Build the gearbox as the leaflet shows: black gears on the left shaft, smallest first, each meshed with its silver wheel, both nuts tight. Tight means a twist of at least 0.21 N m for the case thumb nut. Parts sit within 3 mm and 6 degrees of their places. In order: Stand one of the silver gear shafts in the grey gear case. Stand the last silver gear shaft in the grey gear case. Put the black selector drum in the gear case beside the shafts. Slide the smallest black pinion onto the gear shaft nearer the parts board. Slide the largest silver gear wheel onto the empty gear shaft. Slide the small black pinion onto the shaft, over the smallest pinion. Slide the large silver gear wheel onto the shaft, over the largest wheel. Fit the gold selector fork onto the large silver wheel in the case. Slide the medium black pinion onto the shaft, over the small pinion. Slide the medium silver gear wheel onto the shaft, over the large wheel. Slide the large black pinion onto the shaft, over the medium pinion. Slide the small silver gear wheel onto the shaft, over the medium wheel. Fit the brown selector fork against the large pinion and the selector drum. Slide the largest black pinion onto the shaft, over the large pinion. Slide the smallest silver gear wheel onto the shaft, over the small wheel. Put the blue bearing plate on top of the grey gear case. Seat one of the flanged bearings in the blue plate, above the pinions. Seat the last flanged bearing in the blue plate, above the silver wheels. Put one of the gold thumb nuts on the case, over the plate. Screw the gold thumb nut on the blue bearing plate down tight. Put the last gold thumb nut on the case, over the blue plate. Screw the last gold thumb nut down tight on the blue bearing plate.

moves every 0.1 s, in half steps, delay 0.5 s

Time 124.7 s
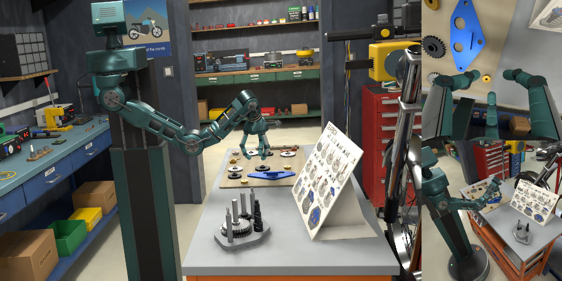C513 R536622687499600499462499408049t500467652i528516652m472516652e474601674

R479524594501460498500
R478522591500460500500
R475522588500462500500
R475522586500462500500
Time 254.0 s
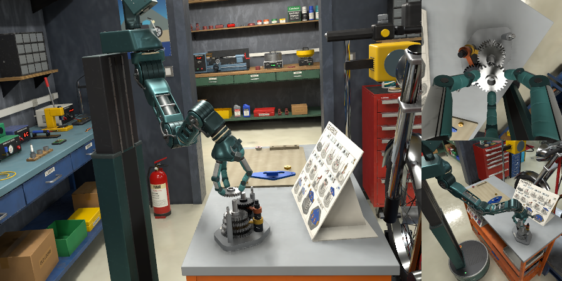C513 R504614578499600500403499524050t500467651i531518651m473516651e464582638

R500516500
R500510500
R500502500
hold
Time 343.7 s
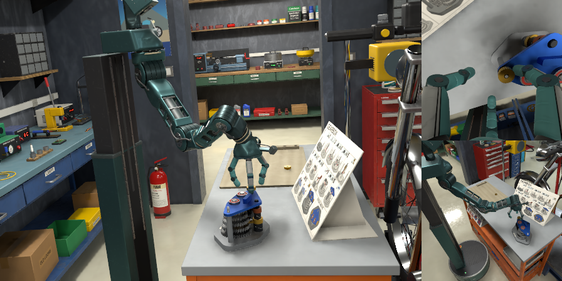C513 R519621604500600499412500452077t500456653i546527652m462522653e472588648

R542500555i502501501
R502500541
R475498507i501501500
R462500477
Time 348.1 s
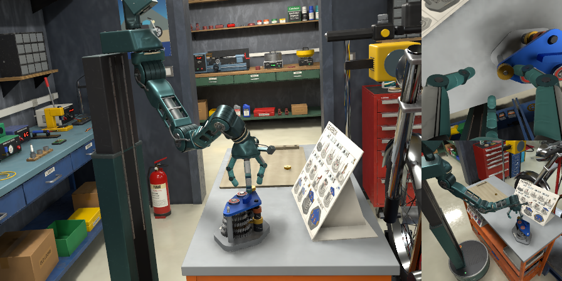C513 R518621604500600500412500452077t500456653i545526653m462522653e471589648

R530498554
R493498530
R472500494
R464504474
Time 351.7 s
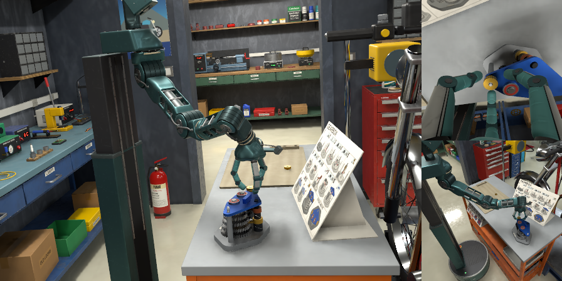C513 R522621595499600500425500434043t500472652i529517653m475514652e475575639

Rt500514493
Rt500512494i489493493
R502498501500510500500
R503498500500522500500
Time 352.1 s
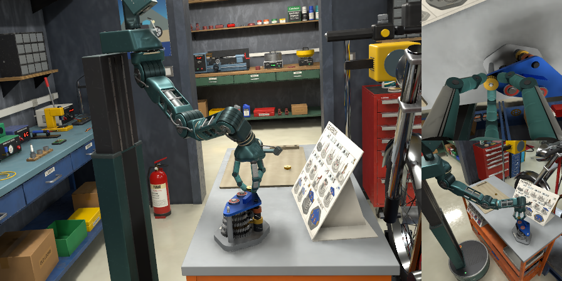C513 R521621595499600500425500434024t500481652i517510652m481511653e475575639

R503498500500530500500t500514493i487492492m520488488
R503500500498534499500t500516492i484491491m523486486
R502500501498536499500t500519490i482490489m526485483
R502500501500536500500t500520489i480489487m528484481
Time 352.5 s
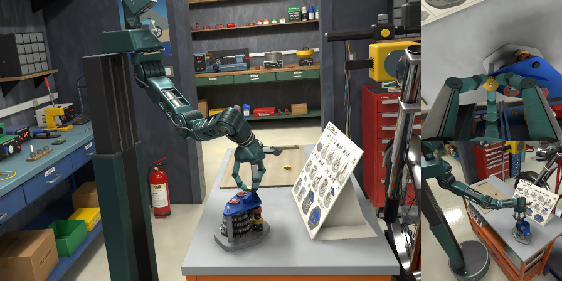C513 R521621595499600500424500435020t500482651i515509650m482510651e475575639

R503500500500536500500i480489488
R503500500500536500500m528484482
R503500500498532499500
R504500501498526499500
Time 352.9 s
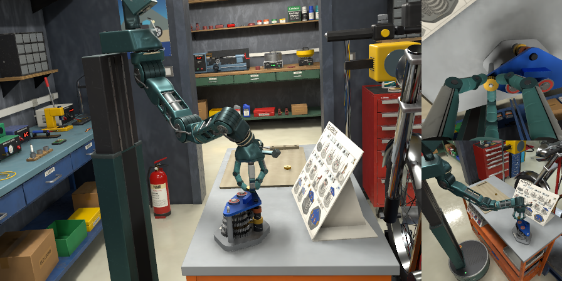C513 R521621595499600500412500453022t500482651i515509650m481511652e473579641

R504500501500516500500
hold
hold
Rt500513494i488494494m518489491
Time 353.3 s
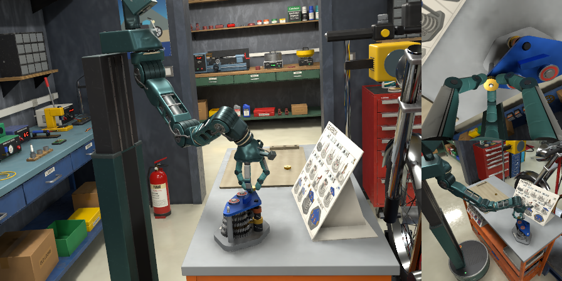C513 R521621595500600501403500478023t500481651i515509650m481511652e472584644

R504498501t500502499i498499499m503498499
Rt500499500i501500500m499500500
R504498501500498500500t500499500i501501500
R503498500500482500500t500498500i501501500m500500499
R502500501500462500500t500498500m500500499
R500500500500442500500
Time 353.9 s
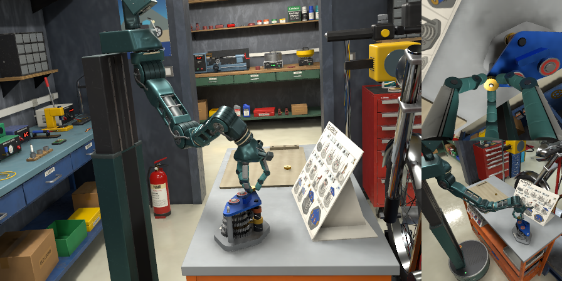C513 R521621595500600501401500487023t500481651i516509650m480512652e472586645

R498500499500430500500i500500499
R498500499500436500500
R500500500500450500500t500501501i501501502m499500500
R502500501500472500500t500503501i497498502
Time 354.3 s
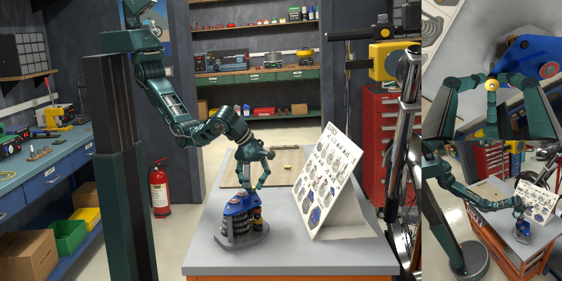C513 R522621595500600501403500477029t500479652i518510651m477513653e472585645

R502500501i498499502
Rt500500501i497498501
R500502500500500500500t500501500i499500500m501499500
Rt500510495i489494494m512493495
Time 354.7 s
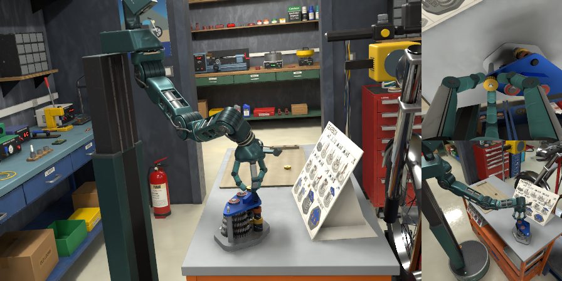C513 R522621594500600500423500436030t500478652i518510650m477513652e474577640

R498500499500502500500t500519491i480488487m522487489
R500500500500514500500t500521489i477486484m525485486
R497498500500528500500t500518491i479488486
R497498500500534500500t500519490i478487485m525485485
R497500500500536500500t500520489i476486483m527484483
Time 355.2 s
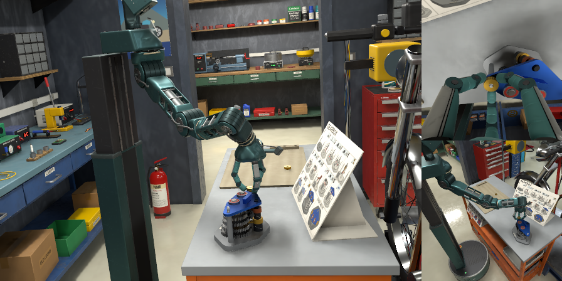C513 R522621595500600500428500430028t500479653i516509653m476514652e475574639

R497500500500538500500
R497500500500540500500
R498500503500542500500
R498500503500540500500
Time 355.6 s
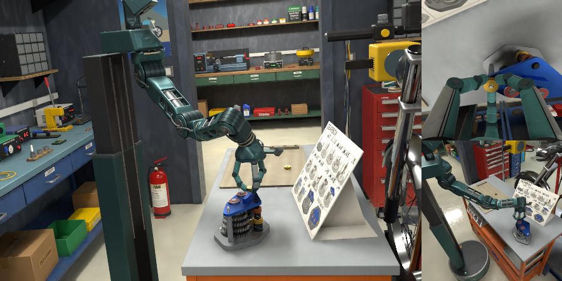C513 R522621595500600500422500438020t500483651i513508650m479512651e475576640

R498500503500536500500
R499500504500528500500
R499500504500518500500
hold
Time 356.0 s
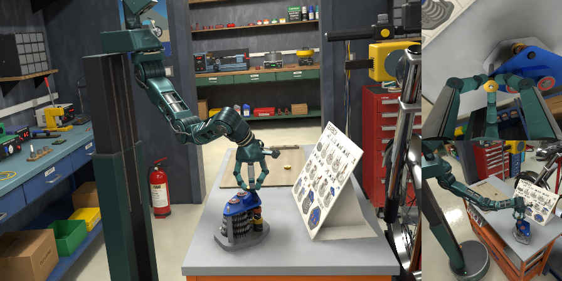C513 R522621594500600500408500461022t500483651i513508651m478513652e473581642

Ri476487484
hold
Rt500515492i482491489m524487488
R498498506t500505498i494497497m509495497
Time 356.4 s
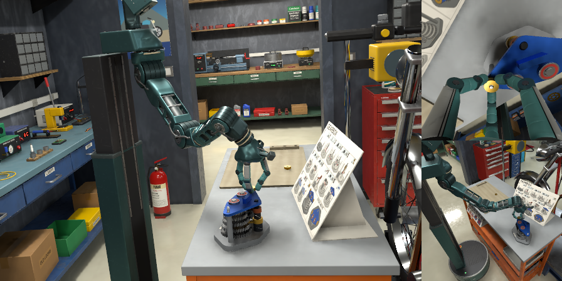C513 R522621594500600500401500484022t500483651i513508651m477513652e472585645

Rt500499500i501500500m500500501
R500498507t500499500i501501500m499500500
R501496506t500499499i501501499m499501499
R501484506t500499499i501500499m498501499
R504470508t500494500i504502500m496502500
R518468523500498500500t500493500i506503500m497501500
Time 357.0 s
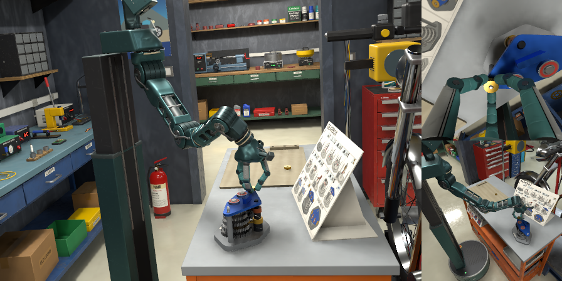C513 R522621594500600500401500486023t500483651i513508651m476514652e472586645

R531474542500496500500t500494501i506503501m500500501
R547486569500494500500m502499500
R556496586502494501500t500495501i505503501m499501500
R557506596502494501500m499500500
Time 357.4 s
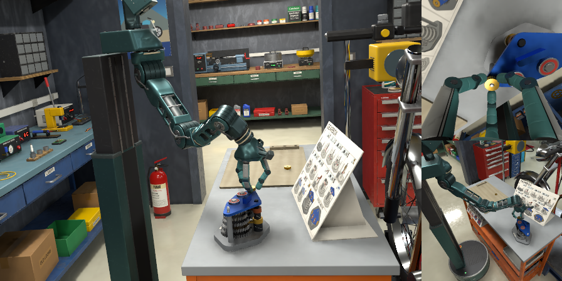C513 R521620595500600500401500487029t500480651i517510651m475514652e472586645

R553514598500492500500
R548520597500492500500i502501500
R547520596500494500500
R544524596500496500500
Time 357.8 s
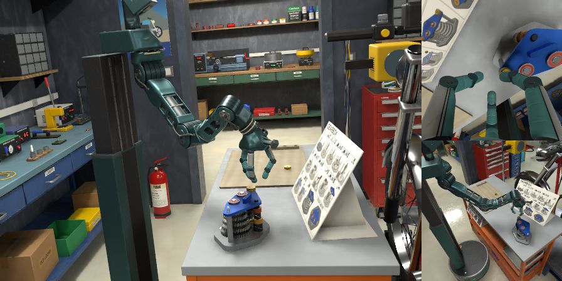C513 R528614603500600500401500485039t500473652i522513652m474515652e476587649

R541528599500496500500
R540526601500494500500
R542524602500494500500
R540524601501494498500
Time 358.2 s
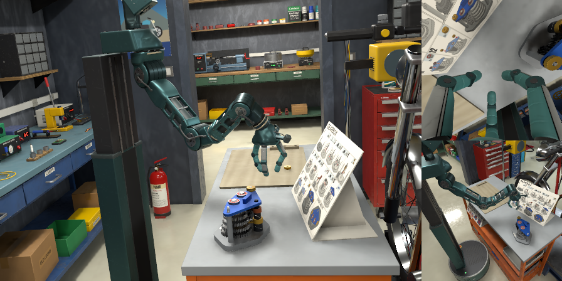C513 R539617624500600500402500479045t500469653i526515652m473516652e481593660

R535524602
R531524604500496500500
R532522605500494500500
R532524605
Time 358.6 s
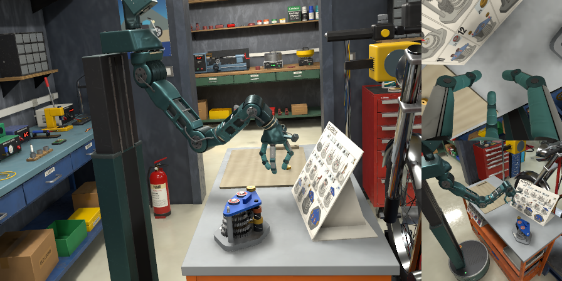C513 R549622646499600500403499476046t500469653i527516652m473516652e484598673

R532524605501496498500
R529524603501496498500
R526524603500496500500
R523526604500496500500
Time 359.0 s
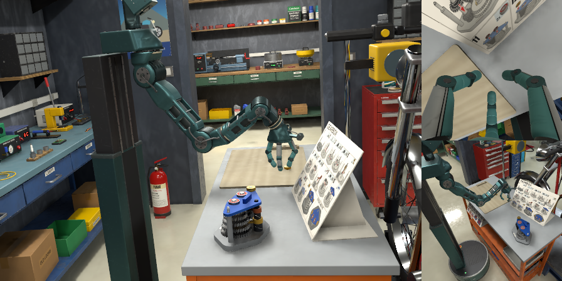C513 R557628668499600500404499472046t500469653i527516652m473516652e486601684

R523524604501496498500
R521520597501496498500
R519516586
R513512564500498500500
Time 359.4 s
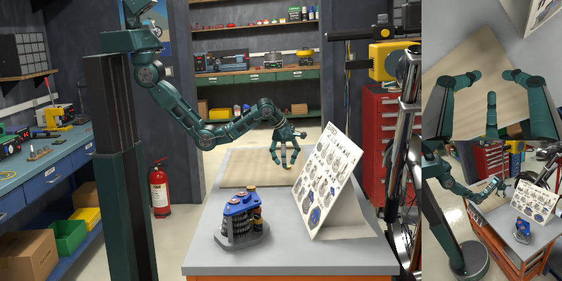C513 R563633691500600500405500469046t500469653i527516652m473516652e487602695

R508508543
R503504520
hold
hold
